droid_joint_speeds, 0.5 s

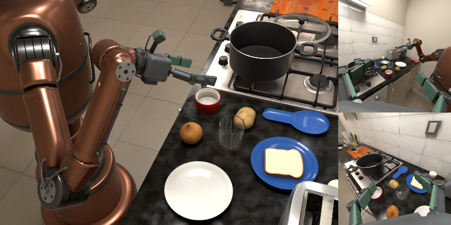R joints -9 58 55 134 -110 82 3, 440 -466 297, 88 -3 -47, 8 -98 21, 122. L joints 38 37 0 94 -59 82 -60, 516 117 350, -4 -100 -8, -99 5 -15, 138. Torso joints 430. Camera 96 -1157 930, 23 66 -71, 92 -39 -6

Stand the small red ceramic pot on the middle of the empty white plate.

[0.23, -0.05, -0.77, 0.12, -0.48, -0.02, 0.47, 0.16, 0.00, 0.00, 0.00, 0.00, 0.00, 0.00, 0.00, 0.00, 0.000]
